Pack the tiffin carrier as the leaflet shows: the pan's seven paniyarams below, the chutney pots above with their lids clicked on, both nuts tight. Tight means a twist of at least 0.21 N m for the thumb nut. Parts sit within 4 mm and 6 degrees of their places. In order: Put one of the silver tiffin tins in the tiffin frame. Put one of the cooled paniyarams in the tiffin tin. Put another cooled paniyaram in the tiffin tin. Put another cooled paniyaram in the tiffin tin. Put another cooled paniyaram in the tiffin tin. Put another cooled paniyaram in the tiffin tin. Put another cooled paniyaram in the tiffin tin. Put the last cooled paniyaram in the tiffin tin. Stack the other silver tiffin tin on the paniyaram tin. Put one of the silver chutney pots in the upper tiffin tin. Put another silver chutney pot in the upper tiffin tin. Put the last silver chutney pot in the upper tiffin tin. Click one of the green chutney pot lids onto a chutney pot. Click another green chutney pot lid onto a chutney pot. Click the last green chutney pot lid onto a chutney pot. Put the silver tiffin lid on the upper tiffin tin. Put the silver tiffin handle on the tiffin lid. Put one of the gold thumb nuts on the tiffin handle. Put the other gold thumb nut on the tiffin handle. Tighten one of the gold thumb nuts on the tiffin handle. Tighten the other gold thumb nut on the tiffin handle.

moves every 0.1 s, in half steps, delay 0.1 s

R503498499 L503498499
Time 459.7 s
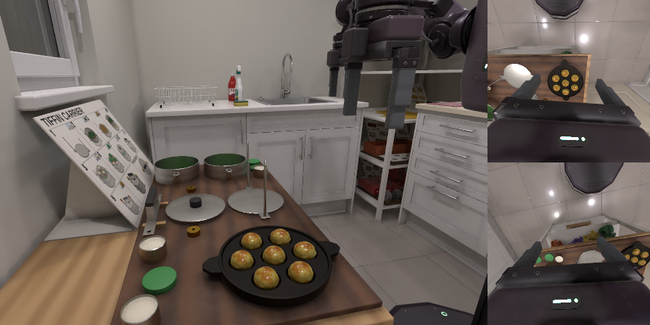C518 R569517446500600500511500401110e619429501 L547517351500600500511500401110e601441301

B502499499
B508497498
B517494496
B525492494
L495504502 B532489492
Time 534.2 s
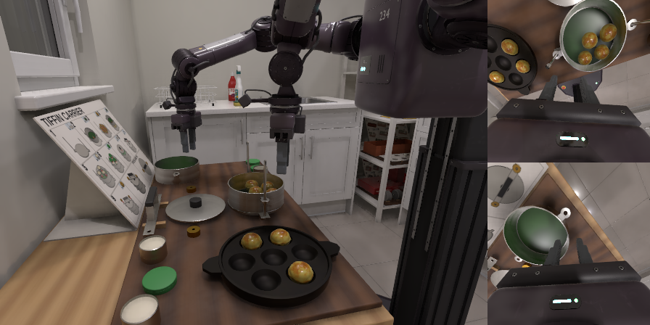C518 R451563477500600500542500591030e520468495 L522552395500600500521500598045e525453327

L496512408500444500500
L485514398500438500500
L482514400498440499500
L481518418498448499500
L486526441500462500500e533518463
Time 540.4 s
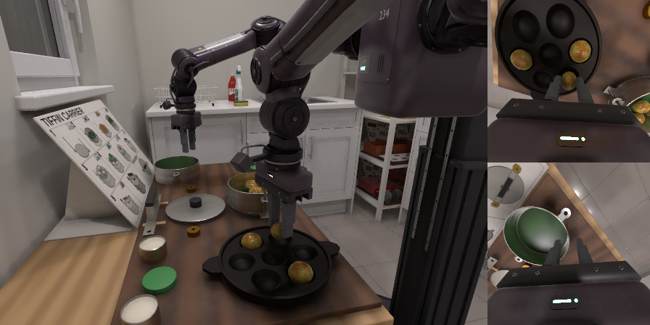C518 R451563477500600500542500591030e520468495 L517570362500600500451500587031e540468300

L500400509500494500500e515446501
L499392520500484500500e511430514
L495402540498468499500e492424537
L490422562499450497500e474428559
L486444587501434498500e458444577
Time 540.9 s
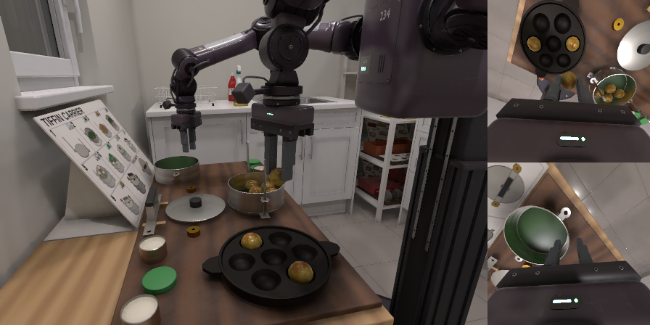C518 R451563477500600500542500591030e520468495 L516543368500600500436500577031e543452302

L483460602500422500500e451456590
L484474600500422500500e453472591
L485484589500428500500
L490510571502442501500
L494542551502456501500
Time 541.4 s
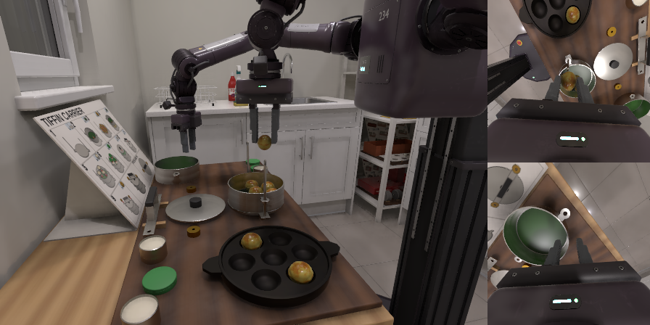C518 R451563478500600500542500591030e520468495 L511535394500600499402500519031e532442325

L496574529502472501500
L500594513502486501500e467552528
L501594503e475548523
L501582498e477556513
L504572497500500500500
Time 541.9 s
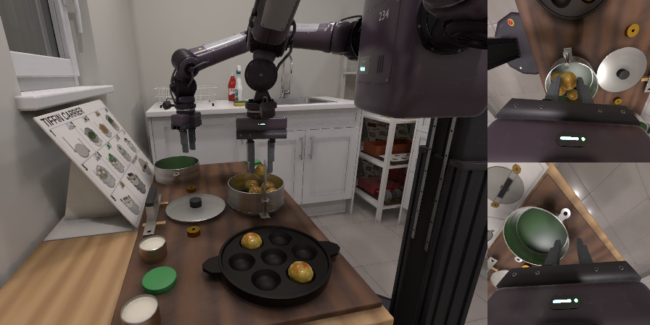C518 R451563477500600500542500591030e520468495 L510557400500600500400500501031e522453335

L504564497
L503550499
L501534498
L501516498
hold
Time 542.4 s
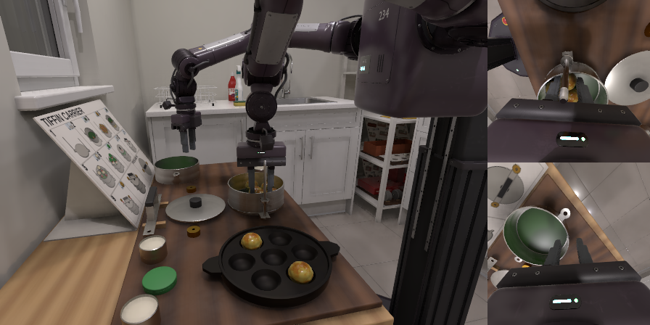C518 R451563477500600500542500591030e520468495 L510572400501600500400501501031e519464337

hold
hold
hold
L504498497
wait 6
L498502499
L497506501
